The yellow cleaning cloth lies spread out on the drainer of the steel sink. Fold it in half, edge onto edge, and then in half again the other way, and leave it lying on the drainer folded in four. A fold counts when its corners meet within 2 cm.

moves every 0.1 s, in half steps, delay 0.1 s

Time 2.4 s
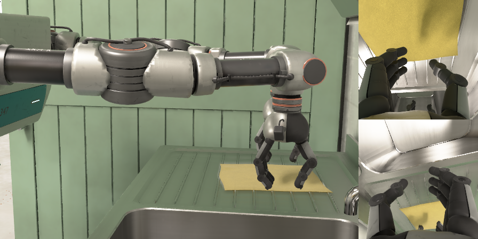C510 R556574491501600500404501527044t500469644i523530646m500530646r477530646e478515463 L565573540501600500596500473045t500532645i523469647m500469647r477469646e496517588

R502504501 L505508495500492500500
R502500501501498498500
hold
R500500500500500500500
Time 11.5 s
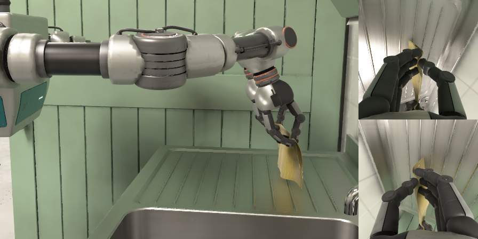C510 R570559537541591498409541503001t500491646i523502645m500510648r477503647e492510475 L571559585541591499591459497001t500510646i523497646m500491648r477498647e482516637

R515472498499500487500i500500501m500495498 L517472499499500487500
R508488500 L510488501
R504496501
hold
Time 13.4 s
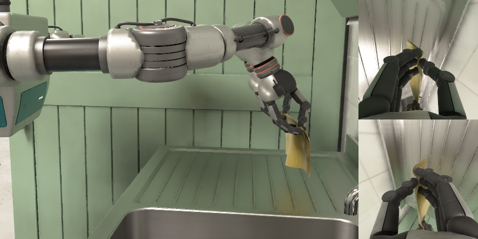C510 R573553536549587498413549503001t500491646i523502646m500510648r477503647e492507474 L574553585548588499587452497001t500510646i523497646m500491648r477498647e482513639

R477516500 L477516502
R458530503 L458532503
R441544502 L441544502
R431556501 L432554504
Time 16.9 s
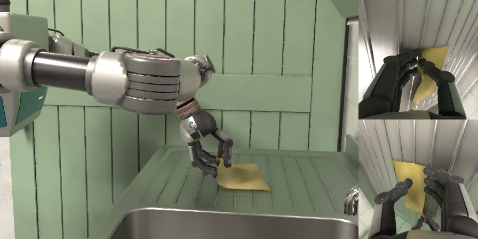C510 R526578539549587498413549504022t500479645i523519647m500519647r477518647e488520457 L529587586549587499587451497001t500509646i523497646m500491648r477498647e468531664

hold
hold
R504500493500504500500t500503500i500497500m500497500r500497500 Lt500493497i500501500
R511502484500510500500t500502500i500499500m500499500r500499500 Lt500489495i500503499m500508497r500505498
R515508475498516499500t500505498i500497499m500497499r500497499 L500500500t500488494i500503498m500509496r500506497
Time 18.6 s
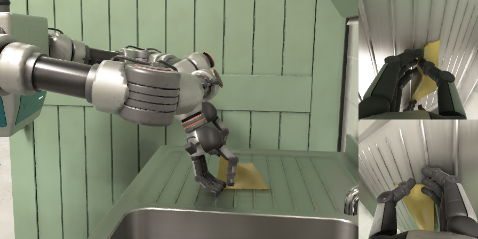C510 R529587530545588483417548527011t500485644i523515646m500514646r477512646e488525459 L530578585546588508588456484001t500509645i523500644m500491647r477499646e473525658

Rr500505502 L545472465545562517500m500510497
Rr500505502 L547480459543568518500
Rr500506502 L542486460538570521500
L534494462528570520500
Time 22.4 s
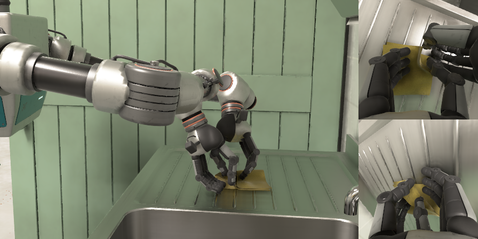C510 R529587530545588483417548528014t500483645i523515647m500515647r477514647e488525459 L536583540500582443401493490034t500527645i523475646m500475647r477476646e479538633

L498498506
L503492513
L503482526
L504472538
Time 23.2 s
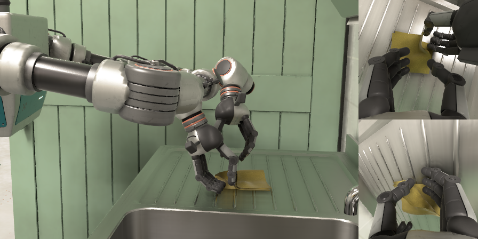C510 R529587530545588483417548528014t500483645i523515647m500515647r477515646e488525459 L537572554500582443401493490034t500527645i523475646m500475647r477475647e478534643

L519432557
L519432549
L515448535
Rr500512504 L511468520
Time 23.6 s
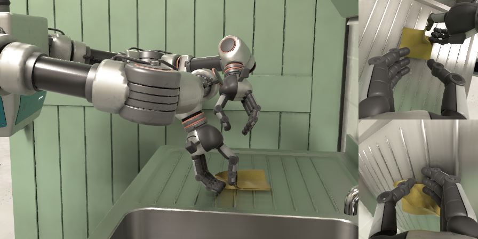C510 R529587530545588483417548528014t500483645i523515647m500515647r477515646e488525459 L541557566500582443401493490034t500527645i523475646m500475647r477475646e477527649

L506486508
hold
hold
hold
hold
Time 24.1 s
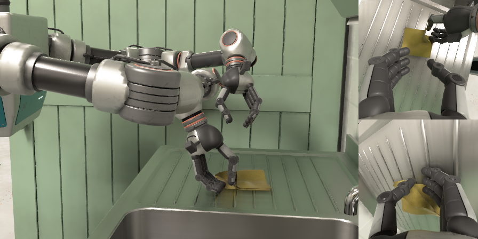C510 R529587530545588483417548528014t500483645i523515647m500515647r477515647e488525459 L541554568500582443401493490034t500527645i523475646m500475647r477475647e477524650

hold
L502502501
Rr500512503
L502502499
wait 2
L497510495502498499500
L493520488504496493500
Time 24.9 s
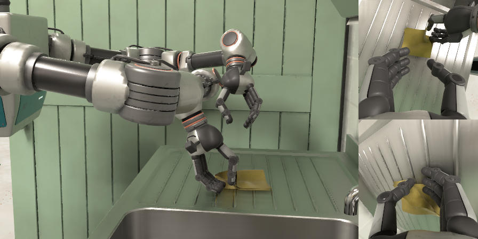C510 R529587530545588483417548528014t500483645i523515647m500515647r477515647e488525459 L542554567500583443401493490034t500527645i523475646m500475647r477475647e477524649

L488536478508494488500
L482552468511492482500
L481560465512490480500
L483562466512490480500
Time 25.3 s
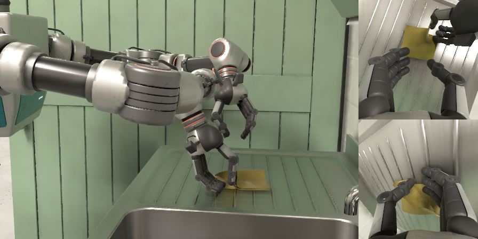C510 R529587530545588483417548528014t500483645i523515647m500515647r477515647e488525459 L539564562512586450401505485034t500527645i523475646m500475647r477475647e476526651

L484562468512490479500
L485562471510490478500
L488556476509490482500
L491550481508492486500
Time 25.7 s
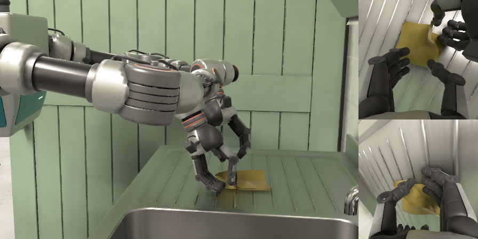C510 R529587530545588483417548528014t500483645i523515647m500515647r477515647e488525459 L535577555529586459405522478034t500527645i523475646m500475647r477475646e476529651

L496542486508494488500
L498532491507496491500
L500522494504496495500
L501514496503498497500
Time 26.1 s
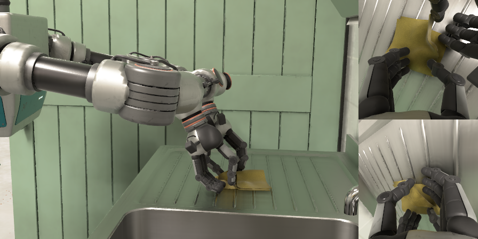C510 R529587530545588483417548528014t500483645i523515647m500515647r477515647e488525459 L535585553538586465408530475034t500527645i523475646m500475647r477475646e476531648

L501506504
L501504513
L502504521
L503504526
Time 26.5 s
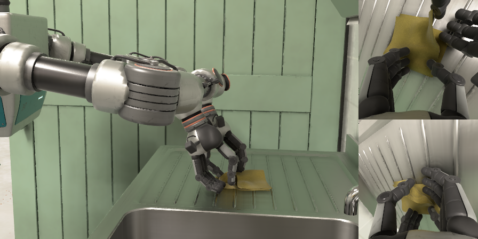C510 R529587530545588483417548528014t500483645i523515647m500515647r477515647e488525459 L535586554539585466408532475034t500527645i523475646m500475647r477475646e476531648

L502504523
L503504519
hold
Lt500501501
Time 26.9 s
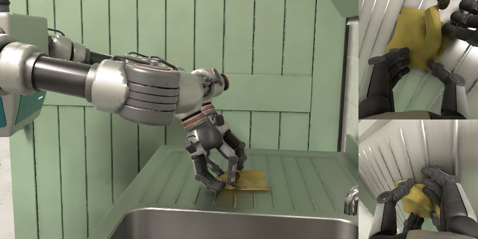C510 R529587530545588483417548528014t500483645i523515647m500515647r477515647e488525459 L535586558539585465408532475034t500527645i523475646m500475647r477475646e474531652

hold
Lt500502501
hold
L501502502
L503500503500500500500
L503494503499502504500
Rr500511503 L503486503495504509500
L506472502491508516500
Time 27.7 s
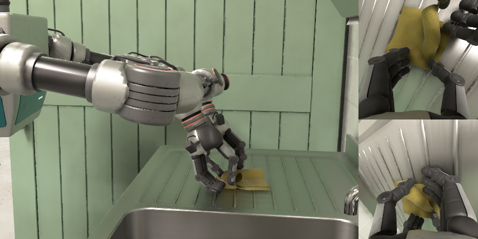C510 R529587530545588483417548528014t500483645i523515647m500515647r477515647e488525459 L535585558538586465408530475035t500528645i523475646m500475647r477475646e474531652

L509460498487512523500t500500499
L513458491484514527500t500499499
L517460484484514527500
L522468475484514527500
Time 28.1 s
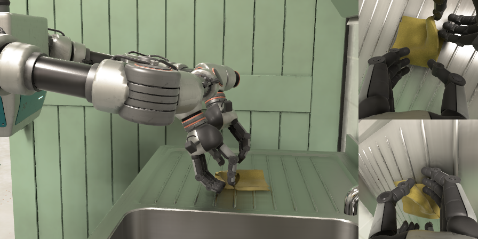C510 R529587530545588483417548528014t500483645i523515647m500515647r477515647e488525459 L536578558521587455403513481035t500528645i523475646m500475647r477475646e475531651

L523478469484514527500
L520488474488510520500
L513496483493506510500
L505500491496502505500
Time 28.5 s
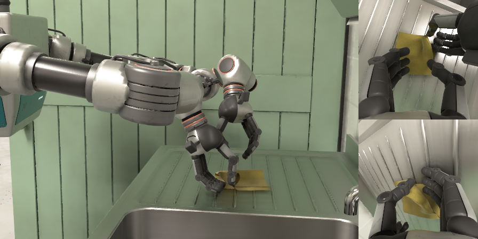C510 R529587530545588483417548528014t500483645i523515647m500515647r477515647e488525459 L540572552500583445401493490034t500527645i523475646m500475647r477475646e479532640

hold
hold
hold
Rr500510503 L509506496507502498500
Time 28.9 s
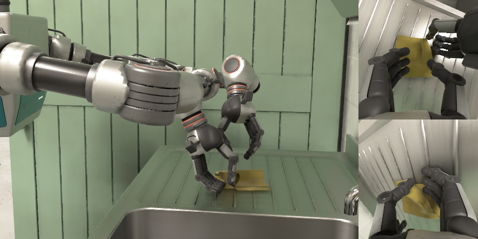C510 R529587530545588483417548528014t500483645i523515647m500515647r477515647e488525459 L540572551498582443401491491034t500527645i523475646m500475647r477475646e480532638

L517510490515504498500
L525516484528506495500
L533524480537508494500
L531532478541508493500
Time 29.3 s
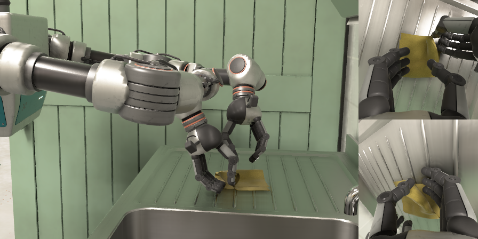C510 R529587530545588483417548527014t500483645i523515647m500515647r477515647e488525459 L544575549498590456400494494034t500527645i523475646m500475647r477475646e482528631

L524538480541508493500
L517538484537506494500
L512536487535506493500
L508532492529506494500
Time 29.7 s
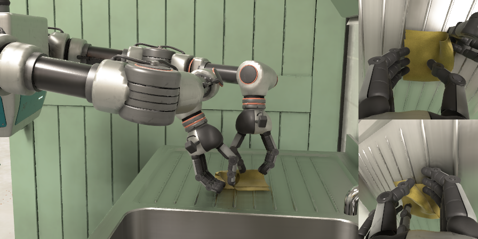C510 R529587530545588483417548528014t500483645i523515647m500515647r477515647e488525459 L549583546499599484400499499034t500527645i523475646m500475647r477475646e485522610

L504526493522506494500
L501518496516504496500
L501510496511502499500
L502506492
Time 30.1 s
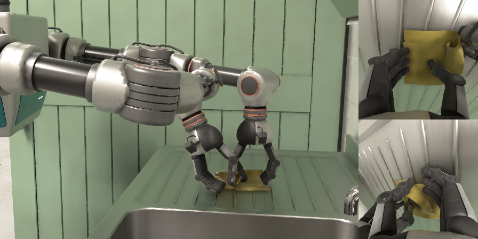C510 R529587530545588483417548528014t500483645i523515647m500515647r477515647e488525459 L550588545502600499400502503034t500527645i523475646m500475647r477475646e484521598

L504504487
L506504485
L505502483
L503496488m500499500
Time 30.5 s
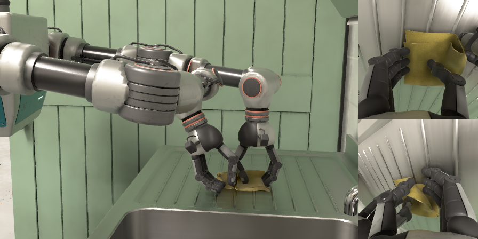C510 R529587530545588483417548528014t500483645i523515647m500515647r477515647e488525459 L550588542502600500400502503034t500527645i523475646m500475647r477475646e483521592

L503486497498500499500i500499501
L501474504485496502500
L498466506474492505500
Rr500509502 L497462512467492505500i500501500
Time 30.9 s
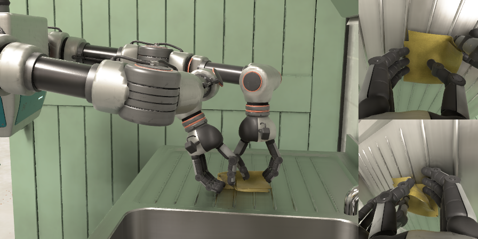C510 R529587530545588483417548528014t500483645i523515647m500515647r477515647e488525459 L550584541501600493400501501035t500527645i523474647m500474647r477475646e484520594

L492464514465492507500
L484468518465492507500
L479474523465492507500
Rr500509503 L477480529465492507500
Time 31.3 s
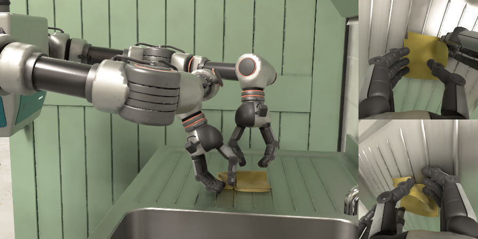C510 R529587530545588483417548527014t500483645i523515647m500515647r477515646e488525459 L547576544499595468400497495035t500527645i523474647m500474647r477475646e485522614

L475486528467494505500
L481492522476496504500
L488496513484496504500
hold
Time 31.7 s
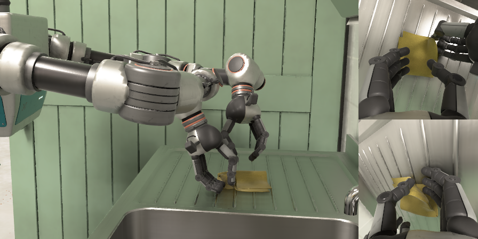C510 R529587530545588483417548527014t500483645i523515647m500515647r477515646e488525459 L543573549498586449401493491035t500527645i523475647m500474647r477475646e482529632

hold
Rr500509504 L502502501
hold
L499502502t500498500i500503499m500503499r500502500
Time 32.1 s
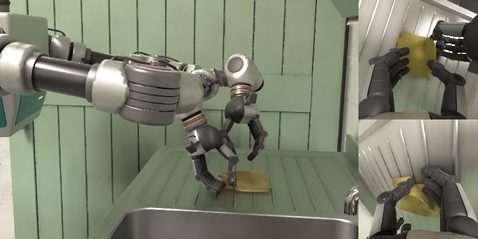C510 R529587530545588483417548527014t500483645i523515647m500515647r477515647e488525459 L542573549498585448401492491035t500527645i523475647m500474647r477475646e481530634

L493504502499502498500t500499500i500502500m500501500r500501500
L484506504496502493500t500495499i500503499m500503499r500502499
L473510507495504488500t500500501i500501500m500499500r500499500
L464512511494506486500t500497500i500502500m500502500r500502500
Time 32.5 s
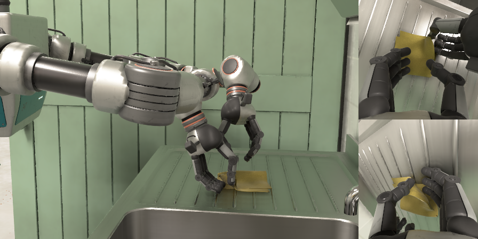C510 R529587530545588483417548527014t500483645i523515647m500515647r477515647e488525459 L540573550501584446400496492031t500525644i523477646m500476646r477477646e480531637

Rr500510503 L459520505492506485500t500499500i500501500r500501500
L461526497490508483500t500497499i500501500m500501500r500501500
L472530488490508483500t500493498i500503499m500503499r500503499
Rr500510502 L482532483492506483500t500499500i500501500m500500501r500499500
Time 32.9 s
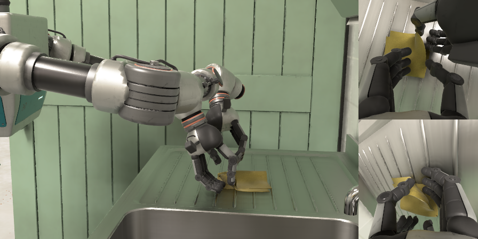C510 R529587530545588483417548527014t500483645i523515647m500515647r477515647e488525459 L531578550508580441400509497028t500523644i523478646m500477646r477477646e475537647

L492532485496504486500t500502501i500499501m500500501r500500501
L498528491497502487500
L502520494498502491500i500499500
L502512492499502496500
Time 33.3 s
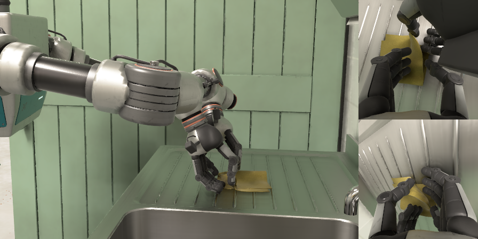C510 R529587530545588483417548527014t500483645i523515647m500515647r477515646e488525459 L530584547515577439402519499028t500523645i523478647m500478647r477477647e472542650

L508506488502502501500
L514500485504502507500
Rr500509503 L520496481507504512500
L522496479506504514500
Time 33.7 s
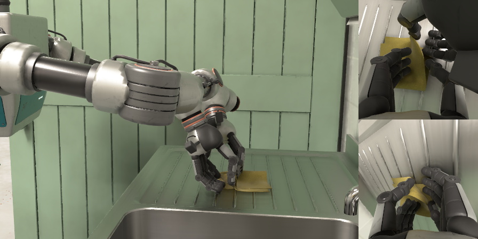C510 R529587530545588483417548527014t500483645i523515647m500515647r477515646e488525459 L532585545512579440401516502028t500524645i523478647m500478647r477478647e473542646

L522496479506500516500
L522498481504496516500
L519498485504494516500
L515498490503494513500
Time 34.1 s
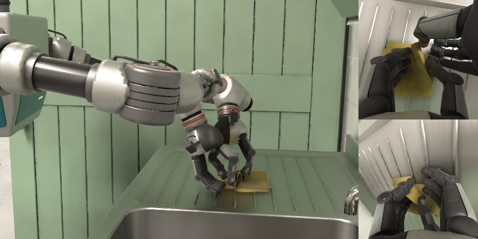C510 R529587530545588483417548527014t500483645i523515647m500515647r477515646e488525459 L536584540503582442400504502028t500524645i523478647m500478647r477478647e478540636

L510500493502496509500
L505500495501496504500
Rr500509504 L502500499
hold
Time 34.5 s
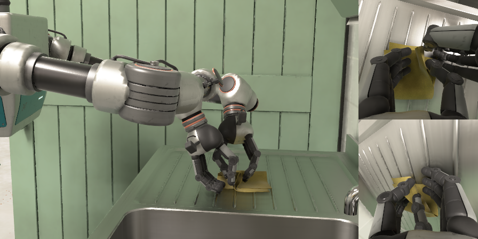C510 R529587530545588483417548527014t500483645i523515647m500515647r477515646e488525459 L538583539499582443400498499028t500524645i523478647m500478647r477478647e480538631

hold
hold
L504500499501498498500t500495500i500505500m500506500r500506500
Rr500510503 L506500500500496494500
L506500500500496494500t500495500i500505500m500506500r500506500
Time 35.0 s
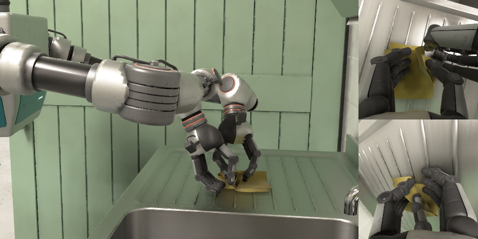C510 R529587530545588483417548527014t500483645i523515647m500515647r477515647e488525459 L538583539501582443400499498026t500523645i523479647m500479647r477479647e480538631

L504500499500496494500t500495500i500505500m500506500r500506500
Rr500510502 L504500499500496494500t500495500i500505500m500506500r500506500
L504500501t500495500i500505500m500506500r500506500
L504502501501498498500t500495500i500505500m500506499r500506499
